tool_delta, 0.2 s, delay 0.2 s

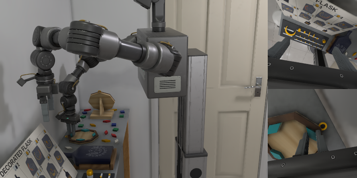R -398 784 1680, 0 100 0, -91 0 42, 20. L -338 419 1087, 0 100 0, -10 0 99, 110. Base. Camera 814, -1 29 96, 100 3 0

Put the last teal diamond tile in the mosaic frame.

R500500500500500500512 L500500500 B500500500
